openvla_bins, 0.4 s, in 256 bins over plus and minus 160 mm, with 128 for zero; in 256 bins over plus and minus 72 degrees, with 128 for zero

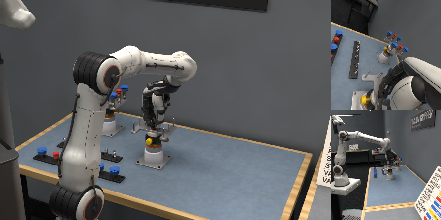R -41 47 1745, -2 92 40, -53 -35 77, 19, tips 21 44 177, 34 86 178, 8 84 178, -14 57 86, -29 57 78. Camera 917, 1 -91 -41

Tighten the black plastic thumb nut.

127 127 128 128 142 134 7 128 132 125 127 126 127 128 127 127 128 128 125 127 130 124
